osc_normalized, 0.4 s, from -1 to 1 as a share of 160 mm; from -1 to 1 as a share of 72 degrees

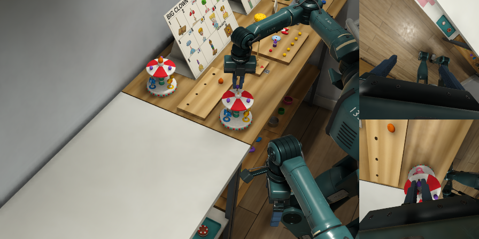R 397 -351 137, 0 0 -100, -100 -1 0, 12. L 340 240 242, 0 0 -100, 0 -100 0, 110. Base. Camera 541 959 1261, 4 -71 -71, -100 -5 -1

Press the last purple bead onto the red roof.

[-0.009, 0.008, -0.043, 0.000, 0.000, 0.000, 1.00, 0.000, 0.000, 0.000, 0.000, 0.000, 0.000, -1.00, 0.000, 0.000, 0.000]
